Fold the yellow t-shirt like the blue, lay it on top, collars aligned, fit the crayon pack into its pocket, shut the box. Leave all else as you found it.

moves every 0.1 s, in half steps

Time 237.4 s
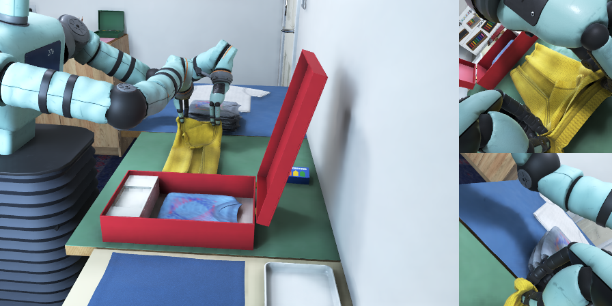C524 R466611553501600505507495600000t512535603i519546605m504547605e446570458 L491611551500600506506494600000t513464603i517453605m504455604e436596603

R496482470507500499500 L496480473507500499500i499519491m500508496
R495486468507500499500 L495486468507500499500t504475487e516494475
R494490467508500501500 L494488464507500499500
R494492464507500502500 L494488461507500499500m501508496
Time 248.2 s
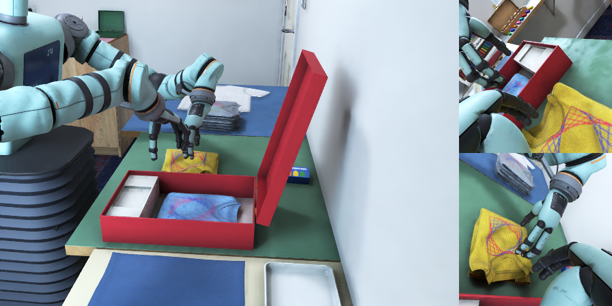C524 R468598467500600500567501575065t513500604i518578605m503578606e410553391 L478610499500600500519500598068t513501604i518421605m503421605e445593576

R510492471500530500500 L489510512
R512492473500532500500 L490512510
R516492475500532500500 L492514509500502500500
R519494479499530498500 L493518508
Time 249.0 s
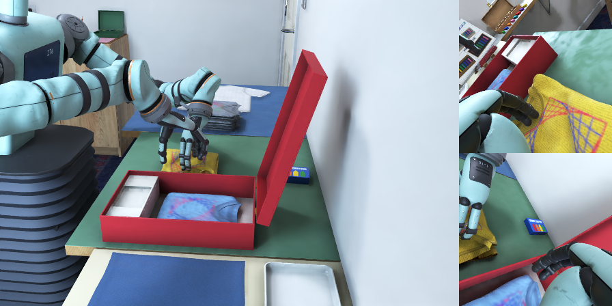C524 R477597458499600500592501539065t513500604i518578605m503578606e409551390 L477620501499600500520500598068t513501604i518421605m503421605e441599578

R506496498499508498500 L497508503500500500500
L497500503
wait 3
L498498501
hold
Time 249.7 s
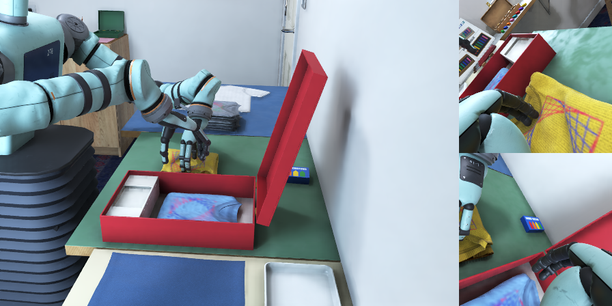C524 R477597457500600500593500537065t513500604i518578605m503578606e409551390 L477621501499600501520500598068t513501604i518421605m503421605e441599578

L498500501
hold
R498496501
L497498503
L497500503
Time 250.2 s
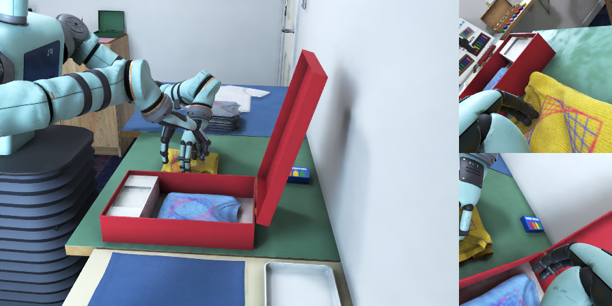C524 R477597457500600500593500537065t513500604i518578605m503578606e409551390 L477621501499600501520500598068t513501604i518421605m503421605e440599578

hold
L500500503
hold
L498500501
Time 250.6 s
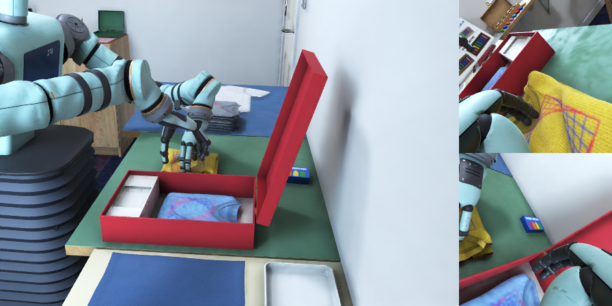C524 R477597457500600500593500537065t513500604i518578605m503578606e409551390 L477622501499600501520500598068t513501604i518421605m503421605e440600578

hold
hold
L497498503
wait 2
L498498501i500499500
hold
Lm500499501
L498498501i499500500
L498500501
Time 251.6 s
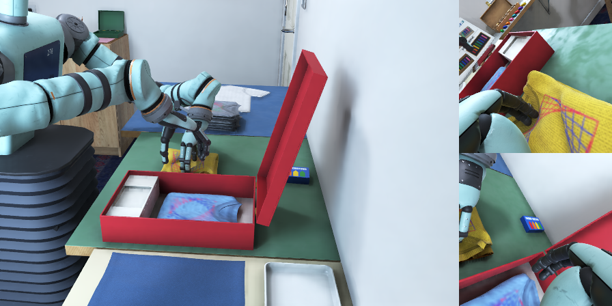C524 R477597457500600500593500537065t513500604i518578605m503578606e409551390 L477622501499600501520500598068t513501604i518420605m503420606e440600578

L498498504
L499498506500494500500
L501500507500486500500
L500498510500478500500
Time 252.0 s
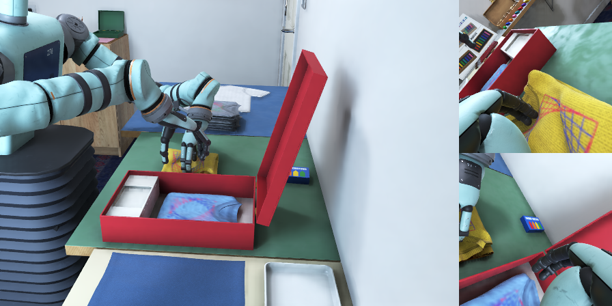C524 R477597457500600500593500537065t513500604i518578605m503578606e409551390 L477623502499600500515500599069t513501604i517420605m503419606e439601579

L502498512500472500500
L503500510500470500500i501500500m500501499
L503498510500470500500
L503500510500470500500m500502499
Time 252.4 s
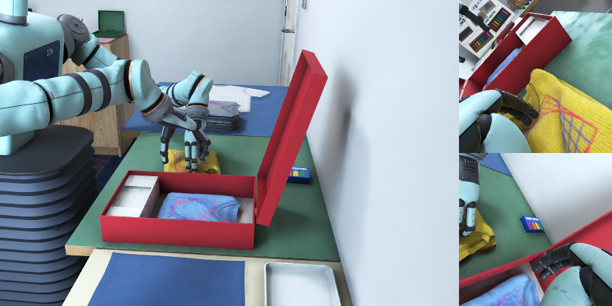C524 R477597457500600500593500537065t513500604i518578605m503578606e409551390 L478623504499600500493500600069t513501604i518420605m504420605e437603583

L503500510500470500500
L503498510502470499500m500501500
L502498509500470500500i499501501
L502498509500470500500m500501501
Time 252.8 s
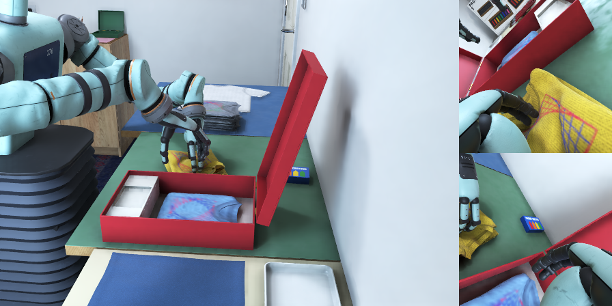C524 R477597457500600500593500537065t513500604i518578605m503578606e409551390 L479623506499600500470500595068t513501604i518420605m504420605e435605585

L503500510500470500500
L503500510500470500500
L502498509500470500500
L502500506502472499500i500501499
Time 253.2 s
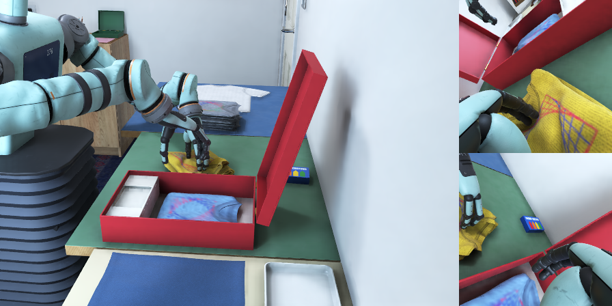C524 R477597457500600500593500537065t513500604i518578605m503578606e409551390 L480623508499600499449500586068t513501604i518421606m504420605e433607586

L503500503502472499500
L503498500500470500500i500500499
L501500502501470502500
L501500502501470502500m499500500
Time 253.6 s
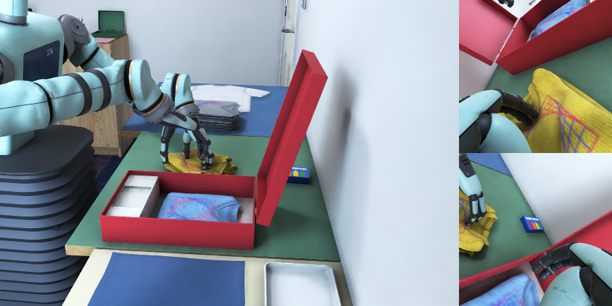C524 R477597457500600500593500537065t513500604i518578605m503578606e409551390 L480623508499600499429500570067t512501604i518421605m504421605e432608584

L501498502500470500500i499499500
L501500502502470499500
L503500500502470499500t500500501
L504498502500470500500m499499500
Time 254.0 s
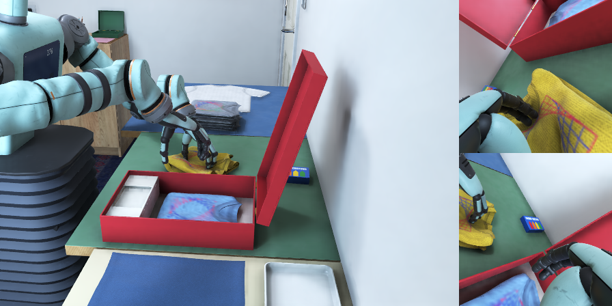C524 R477597457500600500593500537065t513500604i518578605m503578606e409551390 L481623508500600499416500555068t512501604i517420605m503421605e431610581

L503498503500470500500
L501500502500470500500t501499500m500499500
L500500500501472502500i501500501
L501500502501478502500
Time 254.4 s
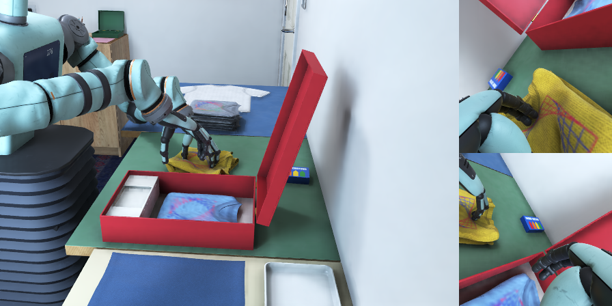C524 R477597457500600500593500537065t513500604i518578605m503578606e409551390 L482623508499600499406500535068t512501605i517420605m503420605e429612576

L501500502502484499500
hold
L498500504500498500500i500499500m500501500
Lt500495500i500502500m500502500
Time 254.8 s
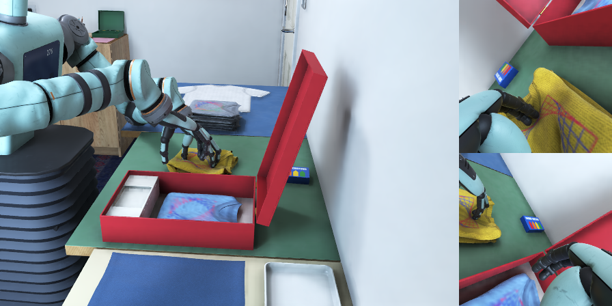C524 R477597457500600500593500537065t513500604i518578605m503578606e409551390 L482623508500600499404500527068t512501605i518420606m504420605e428612574

L498498501501500502500t500491501i499504500m500504500
Li499504500
hold
Lt501500500i500501500
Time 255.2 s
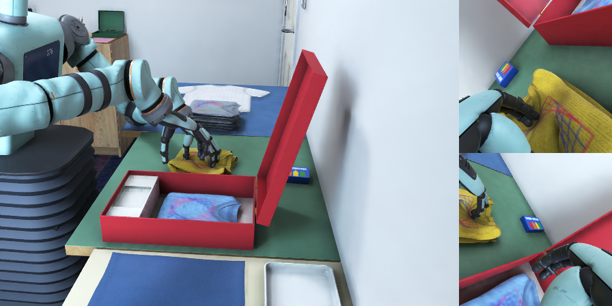C524 R477597457500600500593500537065t513500604i518578605m503578606e409551390 L482623508500600499404500527058t512493606i517423606m504423605e429612574

Lt500502499
Lt500503499i500499500
hold
Li500501500e514488514
